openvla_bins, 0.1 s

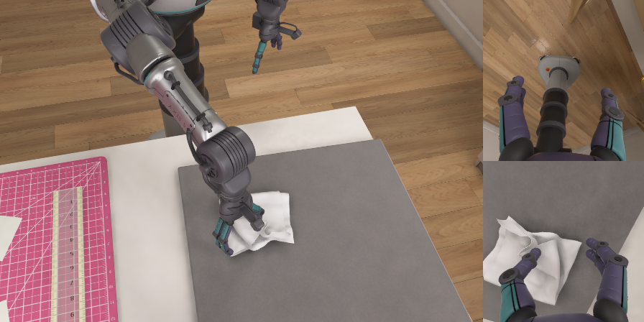R 1 123 662, 13 77 63, -79 46 -41, 51, tips 0 -32 96, 8 31 97, -8 31 97. L 56 -234 914, -3 58 82, -52 69 -51, 83, tips 0 50 96, 8 -49 97, -8 -49 97. Camera 1510, 3 -58 -82

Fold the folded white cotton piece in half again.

128 128 128 128 128 128 158 128 128 128 128 128 128 128 128 128 128 128 128 128 128 128 255 128 128 128 128 128 128 128 128 128
